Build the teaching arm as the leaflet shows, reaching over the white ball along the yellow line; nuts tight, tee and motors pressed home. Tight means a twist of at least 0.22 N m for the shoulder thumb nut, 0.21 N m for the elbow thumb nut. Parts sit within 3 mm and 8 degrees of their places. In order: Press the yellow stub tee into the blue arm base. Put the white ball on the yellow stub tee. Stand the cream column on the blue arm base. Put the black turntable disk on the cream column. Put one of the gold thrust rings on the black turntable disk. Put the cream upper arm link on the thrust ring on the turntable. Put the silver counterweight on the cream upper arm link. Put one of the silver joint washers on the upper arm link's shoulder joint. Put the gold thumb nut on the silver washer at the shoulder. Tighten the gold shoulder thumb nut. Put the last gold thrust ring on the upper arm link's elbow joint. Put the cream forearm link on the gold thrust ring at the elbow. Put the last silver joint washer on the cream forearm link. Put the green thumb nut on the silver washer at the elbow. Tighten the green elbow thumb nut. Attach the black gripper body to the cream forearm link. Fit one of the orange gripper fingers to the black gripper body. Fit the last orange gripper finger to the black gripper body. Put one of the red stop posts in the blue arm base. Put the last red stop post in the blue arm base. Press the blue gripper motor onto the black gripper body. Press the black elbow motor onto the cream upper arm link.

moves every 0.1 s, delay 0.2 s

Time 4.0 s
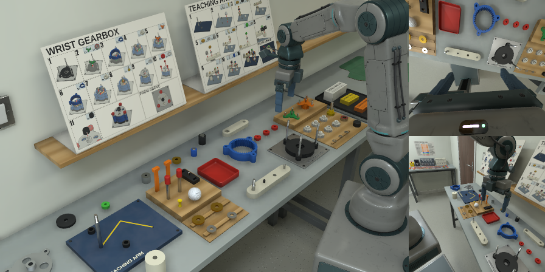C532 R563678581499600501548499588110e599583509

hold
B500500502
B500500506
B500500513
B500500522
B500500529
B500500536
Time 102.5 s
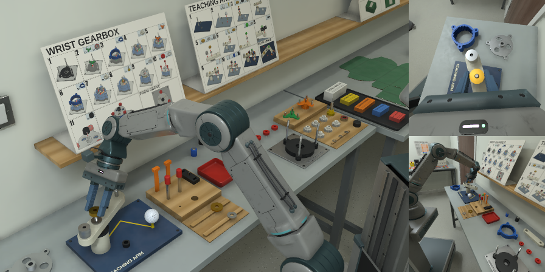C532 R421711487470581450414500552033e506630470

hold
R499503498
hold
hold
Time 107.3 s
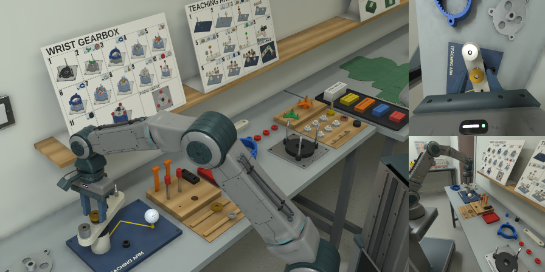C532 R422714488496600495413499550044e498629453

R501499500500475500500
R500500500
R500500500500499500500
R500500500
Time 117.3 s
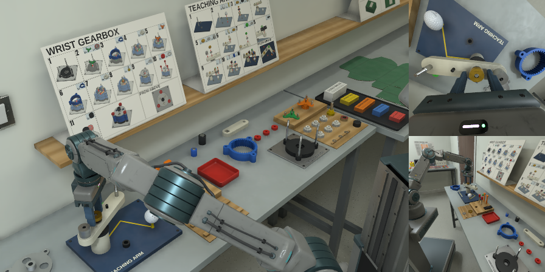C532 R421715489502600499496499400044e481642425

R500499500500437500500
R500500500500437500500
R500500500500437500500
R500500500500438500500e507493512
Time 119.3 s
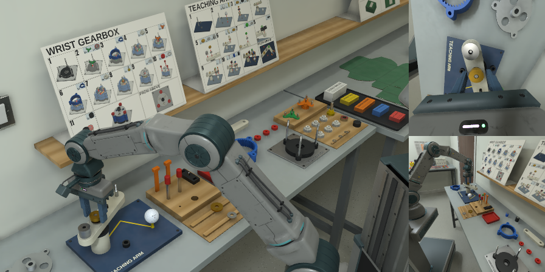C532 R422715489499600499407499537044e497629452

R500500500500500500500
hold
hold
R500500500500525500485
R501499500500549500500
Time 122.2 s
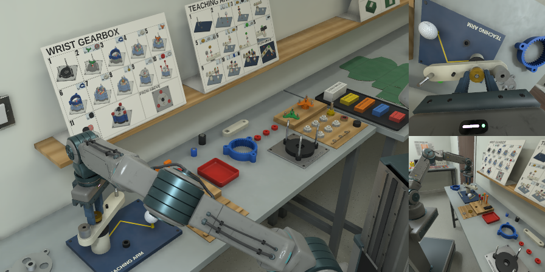C532 R421716489501600499466499406033e481643424

hold
hold
R500499500500476500514
R500500500500452500511
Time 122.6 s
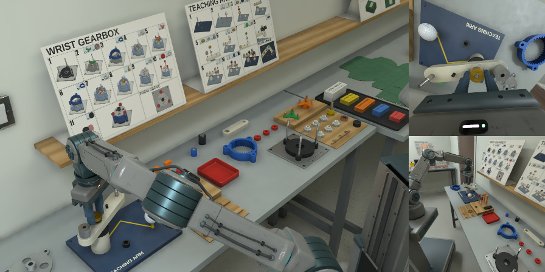C532 R421716489501600499465499406033e480644424

R500500500500439500500
R500500500500438500500
R500499500500438500500
R500499501500438500500
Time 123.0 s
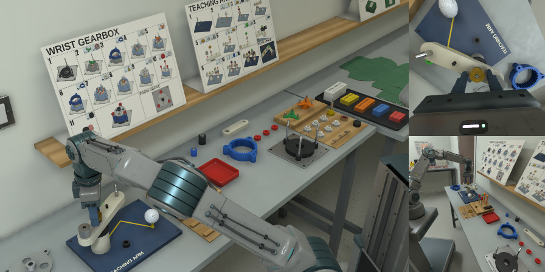C532 R421716488502600499527499404044e482640427

R500500500500438500500
R500500500500438500500e507493511
R500500500500438500500
R500500500500438500500
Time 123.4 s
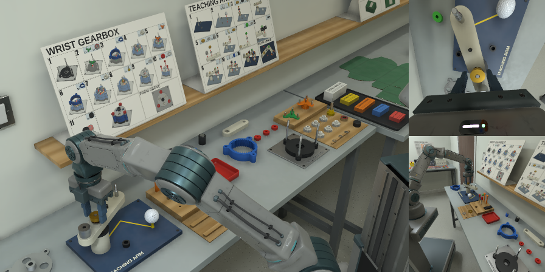C532 R421716488501600501591499458044e486636432

R500500500500439500500
R500499500500439500500
R500500499500438500500
R500499500500438500500
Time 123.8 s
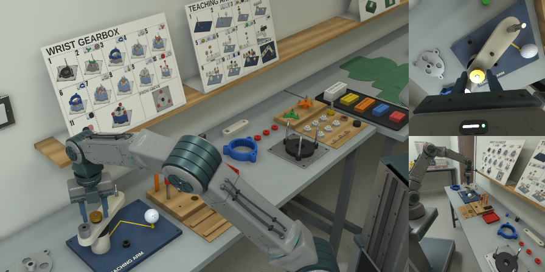C532 R422716488500600502591499542044e490633437

R500500500500438499500
R500500500500439500500
R500500500500439500500
R501500500500439500500
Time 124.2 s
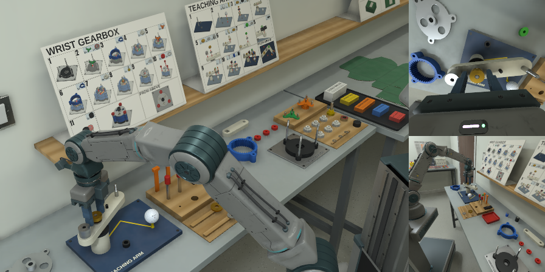C532 R422716488499600501517499599044e493630444

R500500500500438500500
R500500500500438500500
R500499500500438500500e504499510
R500500500500442500500
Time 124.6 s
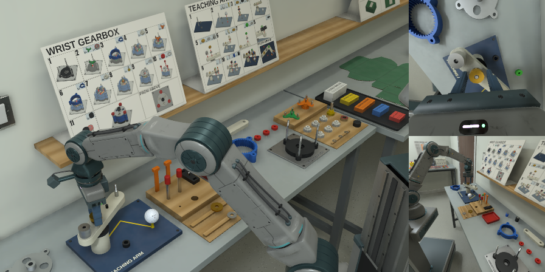C532 R422716488498600500445499583044e496630448

R500500500500462500500
hold
R500499500500498500500
R500500499
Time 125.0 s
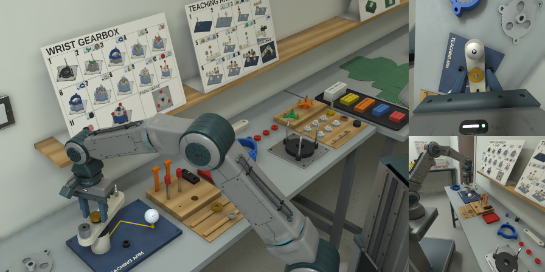C532 R422716489499600499405499532044e497629452

hold
R500500500500513500485
R500500500500536500500
R500500500500554500500
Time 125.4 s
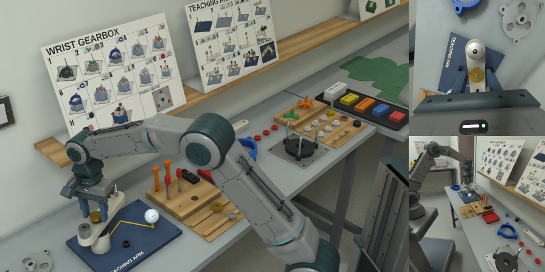C532 R422716489499600499405499533044e497629452

R499500501500561500500
R499500501500562500500
R499500501500562500494
R500500501501562500500
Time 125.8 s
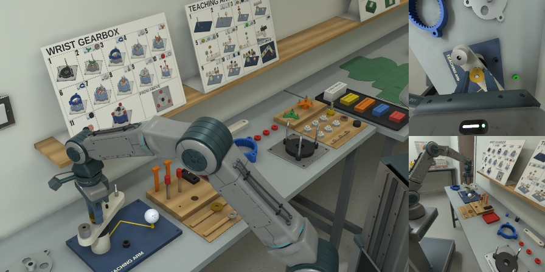C532 R423716488499600500451500587034e496629449

R499500501501562500500
R499500501501562500500
R499500501501562500500
R499501500501562500500
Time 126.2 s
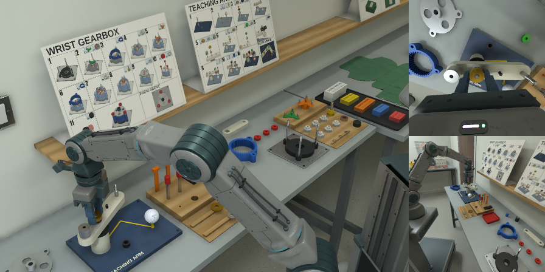C532 R422716488499600501535499594034e493631444

R499501501501562500500e491507483
R499500500500562500500
R499500500500562500500
R499500500501562500500
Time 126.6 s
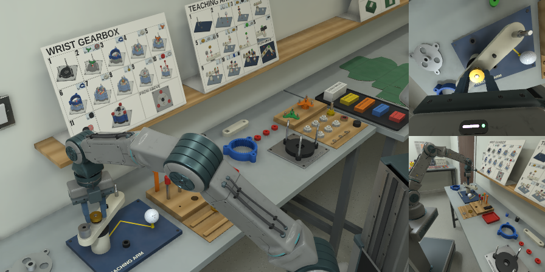C532 R422716488501600501597499524034e489633437

R499500500501562500500
R499500500501562500500
R499500500500562500500
R499501500500561500500e490512485
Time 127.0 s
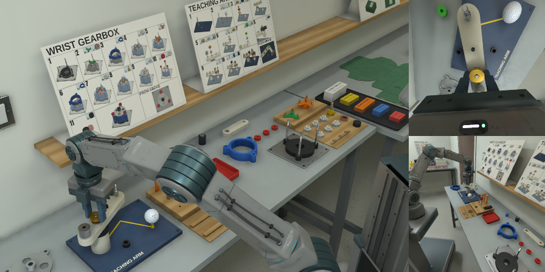C532 R421716488502600501587499451034e487635433

R499501500501561500500
R499500500501562500500
R499501501501562501500
R499500501501549501500
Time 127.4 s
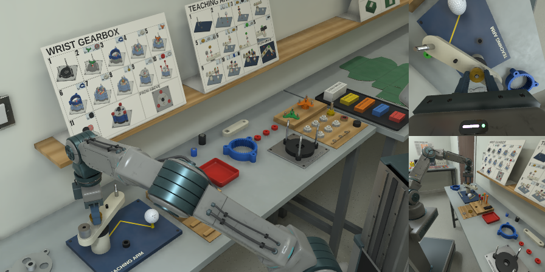C532 R421716488502600499520499402034e483640427

R499500501501526500500
R499500500500508500500
hold
hold
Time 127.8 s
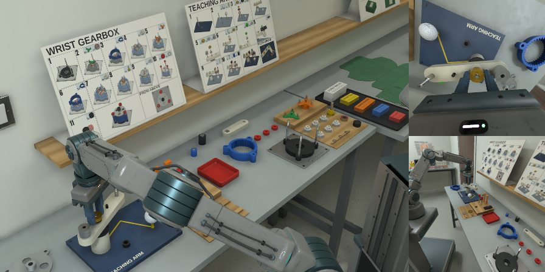C532 R422716489502600499465499406034e480643424

R499500501500476500514
R499500501500453500510
R500500501500440500500e508489510
R500500500500440500500
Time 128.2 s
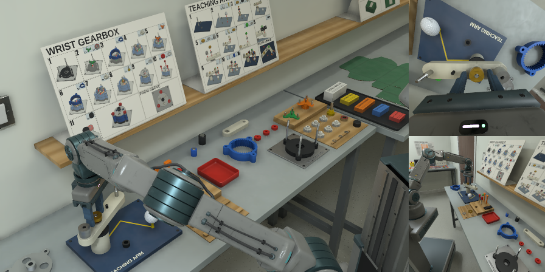C532 R421716489502600499484500401048e481643424

R500500499499440500500
R500500500499440500500
R501500500500440500500
R500500500500440500500
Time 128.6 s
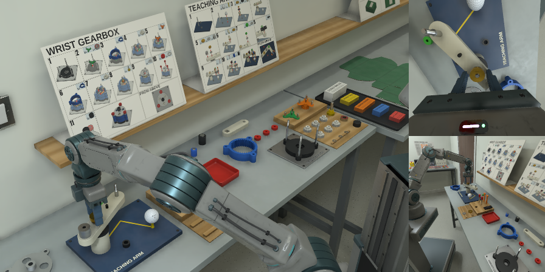C532 R421716488502600500571499429044e485637431

R500499500500440500500
R500499501500440500500
R501500500500440500500e507494511
R500500499499440500500
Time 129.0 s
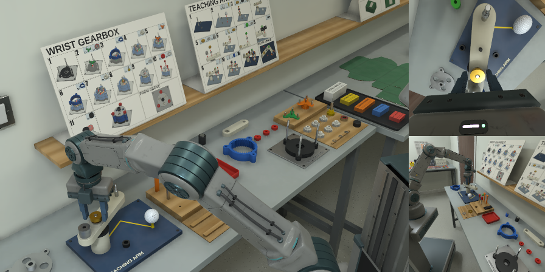C532 R421716488501600502600499495044e488634434

R500500499499440500500
R500500500500440500500
R500500500500440500500
R500500500500440500500
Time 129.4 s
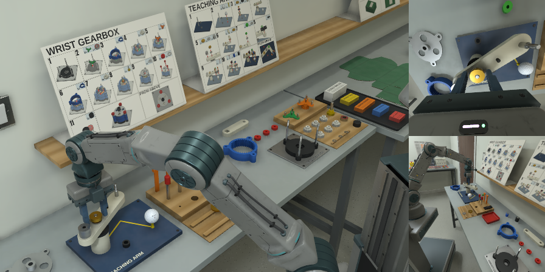C532 R422716488499600501570500571044e491632440

R500500501500440500500
R501500500500440500500
R500500500500440500500
R500500500500440500500
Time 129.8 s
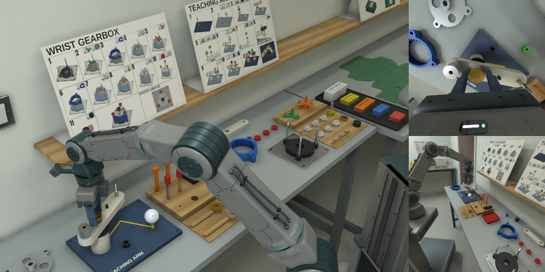C532 R422716488498600500484499599044e495630446

R500500500500440500500
R500500500500444500500
R500499500500463500500
hold
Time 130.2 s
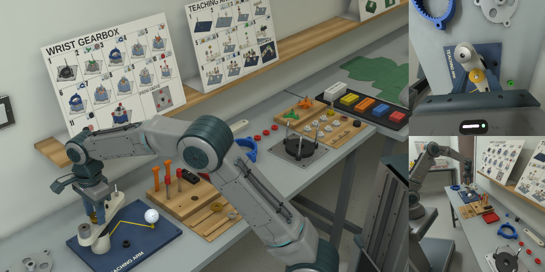C532 R422716488499600499422500562044e496629451

hold
R500500499500500500500
hold
R500500500
R500500500500513500486e497500494
R500500500500535500500
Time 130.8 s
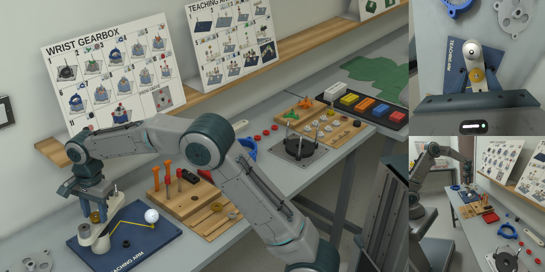C532 R422716489499600499410499543044e497629453

R499500500501553500500
R499500500500559500500
R499500500500560500493
R499500500500561501504
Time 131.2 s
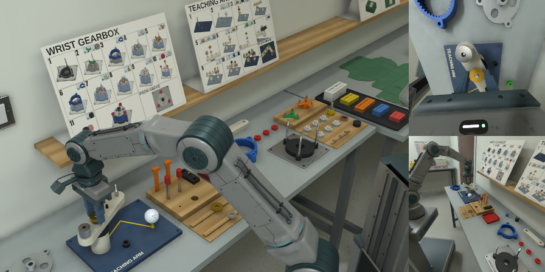C532 R423716488499600500434500575034e496629449

R499500500501561500500
R499500501501561500500
R498500501501560500500
R498500500501560501500
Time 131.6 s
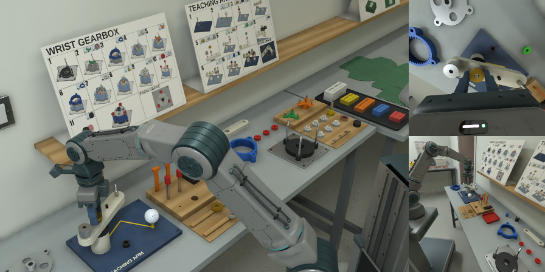C532 R423716488499600501512500599034e493630444

R498500500501560500500
R498500500501560500500e491507484
R498500501501561500500
R498500501501561500500
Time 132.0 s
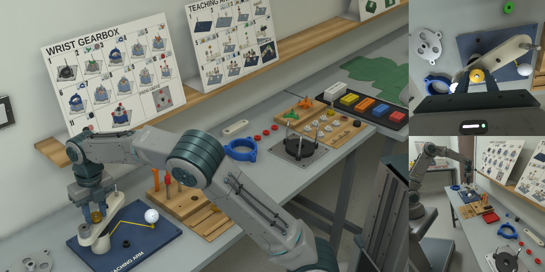C532 R422716487500600501582499557034e491632440

R498500501501560500500
R499500501501560500500
R499500501501560500500
R499500500501560501500e490511485
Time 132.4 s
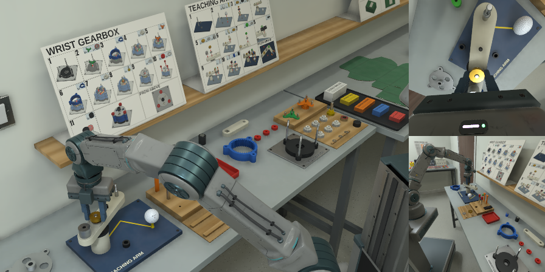C532 R421716488502600501597499477034e487635434

R499500500501560501500
R499500500501561501500
R499500500501561500500
R499500500501560500500
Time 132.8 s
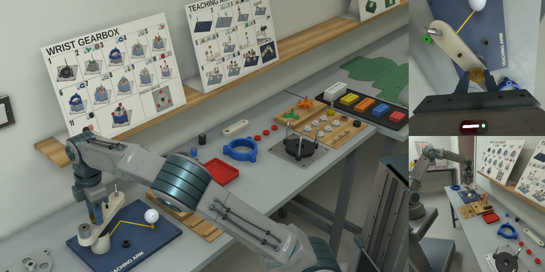C532 R421716488502600500548499412034e484639428

R499500500501547500500
R499500500501525501500
hold
R499500500500501500500
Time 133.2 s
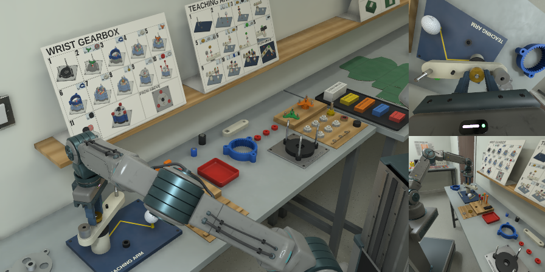C532 R421716489502600499467499405034e480643424

R499500500500500500500
hold
R500500500500500500500
hold
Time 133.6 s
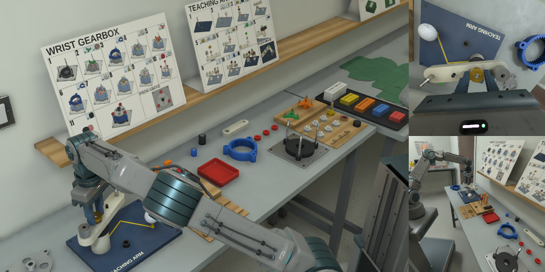C532 R421716489501600499465499407034e480644424

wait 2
R499500500500476500514
R499500500500453500510
R500499500500440500500
R500500500500440500500
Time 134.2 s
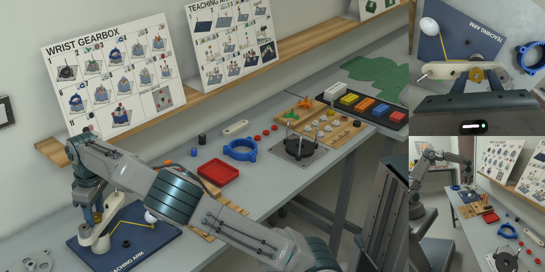C532 R421716488502600499484499401048e481643424

R500500500500440500500
R500500501500441500500
R501499500500441500500
R501500500500440500500e507493511
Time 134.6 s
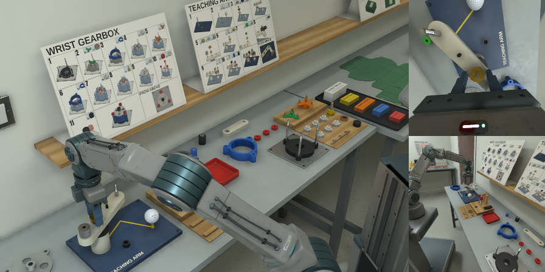C532 R421716488502600501570499429044e485637431

R500500500499440500500
R500500500499440500500
R500499500500441500500
R500499500500441500500
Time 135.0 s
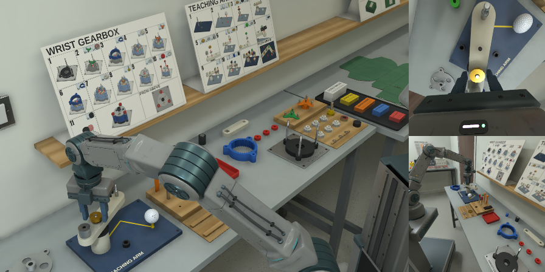C532 R421716488501600501600499494044e488635434

R499500500500440500500
R500500501500440500500
R501500500500440500500
R500500499500441500500
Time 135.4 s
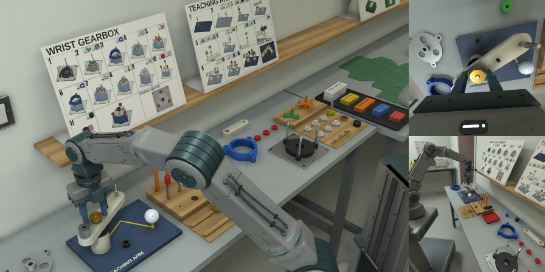C532 R422716488499600502571499570044e491632440

R500500500500441500500
R500500500500441500500
R500500500500440500500
R500500500500444500500
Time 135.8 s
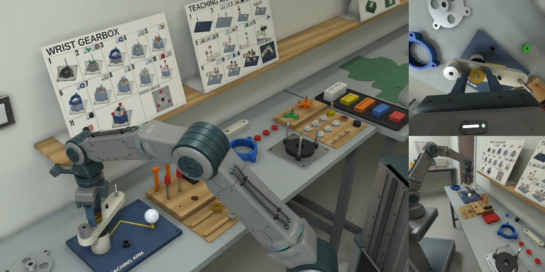C532 R422716488498600501497499600044e494630445

R500500501500464500500
R500499500500485500500
hold
hold
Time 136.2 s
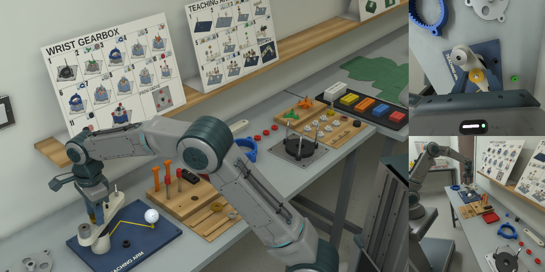C532 R422716488498600500438499578044e496630450

hold
R501500500500524500484e496500491
R501500500500547500500
R500501499500559500500
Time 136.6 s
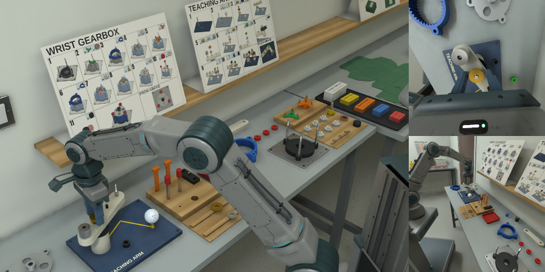C532 R422716488498600500439499579044e496630450

R499501500500560500500
R499501500500560500500
R499501500500560500500
R499501500500560500490
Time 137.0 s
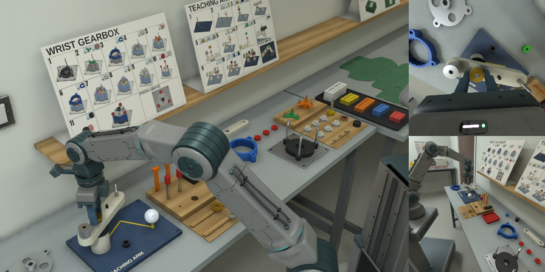C532 R422716488499600501515499599034e494630445

R499501500500558500500
R499501500500550500500
R499501500500542500500
R499501500500537500500
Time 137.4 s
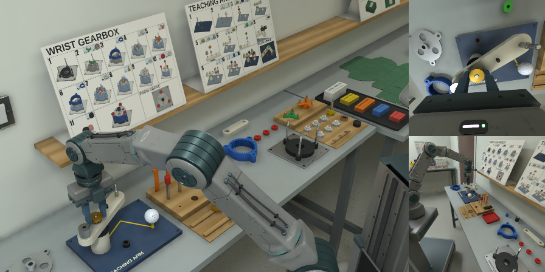C532 R422716487500600501586499551034e491632439

R499501501501536500500
R499501501501536500500
R499501500500536500500
R499501499500536500500
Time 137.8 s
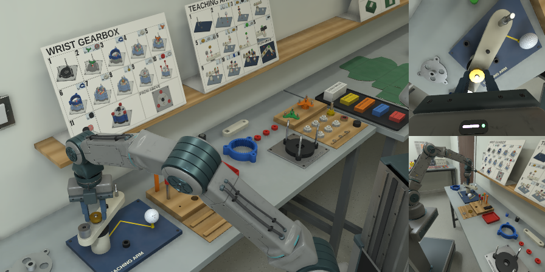C532 R422716488501600502600499508034e489633437

R499501499500537500500e494506489
R499501499500538501500
R499501500500538501490
R499500500500537500490
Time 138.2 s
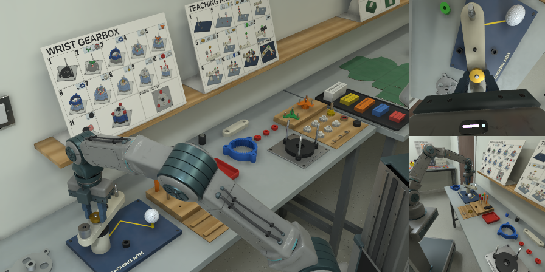C532 R421716488501600501589499455035e487636432

R499500500500537500490
R499500500500537500500
R500500501500538500500
R500501501500538500500
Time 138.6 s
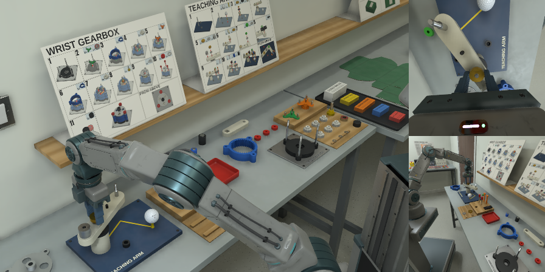C532 R421716488502600500562499422035e485637430

R500501500500535500500
R500501500500522500500
R501501500500510500500
hold
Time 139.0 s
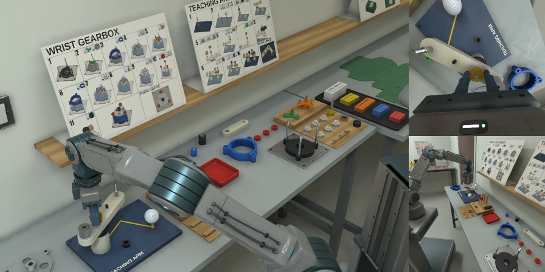C532 R421716488502600499519499402034e483640428

hold
R501500500500502500515
hold
hold
hold
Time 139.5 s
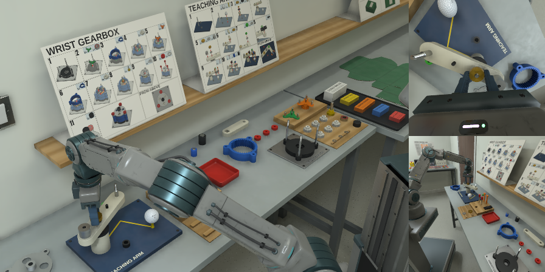C532 R421716488501600499515499401049e483640427

R500494500
R500482500500499500500
R510479505500492500500
R529488514500481500500e516483503
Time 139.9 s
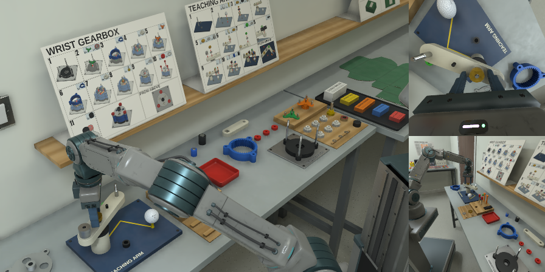C532 R421715488501600499514499401049e484639427

R547501523500473500500
R556510529500469500500
R559515530500467499500
R560519530500467499500
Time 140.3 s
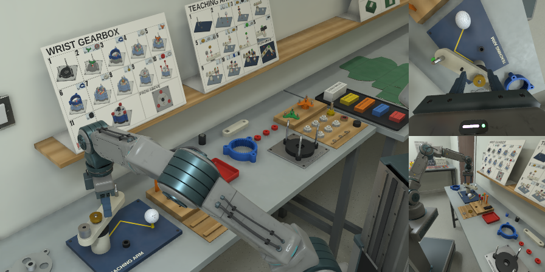C532 R431711493501600500536499407049e489633428

R559520528500467500500
R558521528500467500500
R558521529500467499500
R558522530500467499500
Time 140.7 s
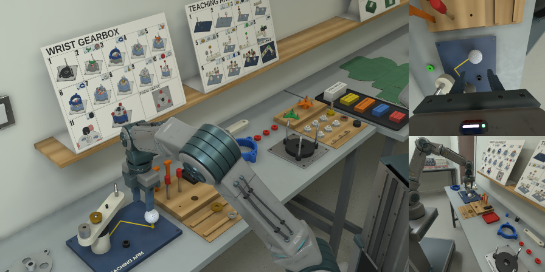C532 R458719506501600501577500436049e502623439

R558521531500467500500
R557520532500467500500
R555517530501468500500
R553516528501469500500
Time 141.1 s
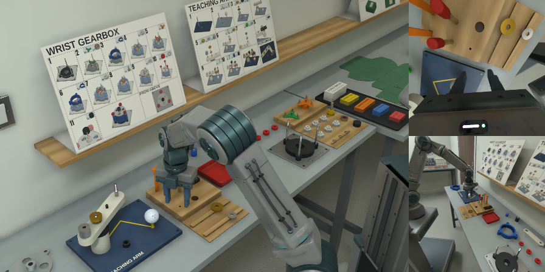C532 R482728517501600501597499478049e510620451

R546515523500474500500
R534514517500480500500
R520511509500487499500
R509505504
